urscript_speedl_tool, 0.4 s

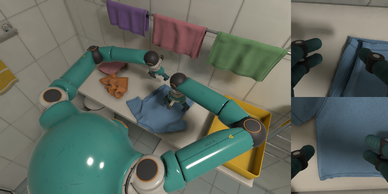R 145 730 494, 9 99 14, -84 0 54, 67, tips 0 -43 146, 12 42 147, -12 40 147. L 70 720 704, 23 90 36, 85 0 -53, 48, tips 0 34 145, 12 -31 146, -12 -31 146. Base. Camera 1667, -2 79 61, 100 2 0

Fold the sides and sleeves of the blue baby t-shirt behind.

speedl(in_tool([-0.121, -0.050, 0.039, 0.01, -0.11, 0.00]), a=5) # right
rq_move(171) # right
set_thumb([0.000, 0.031, -0.001]) # right
set_index([0.000, -0.019, 0.000]) # right
set_middle([0.000, -0.016, 0.000]) # right
speedl(in_tool([0.000, -0.001, -0.001, 0.00, 0.00, 0.00]), a=5) # left
rq_move(154) # left
set_thumb([0.000, 0.012, 0.002]) # left
set_index([0.000, -0.017, 0.002]) # left
set_middle([0.000, -0.017, 0.002]) # left
set_base([0.000, 0.000, 0.000])
